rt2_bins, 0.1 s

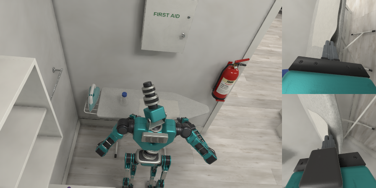R 375 -281 920, 78 34 -52, -55 0 -83, 2. L 365 90 918, 66 -60 -44, -55 0 -83, 2. Camera -799 196 2576, 66 -5 -75, 2 -100 9

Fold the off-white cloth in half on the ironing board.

0 135 128 136 127 142 128 255 135 128 136 130 142 128 255
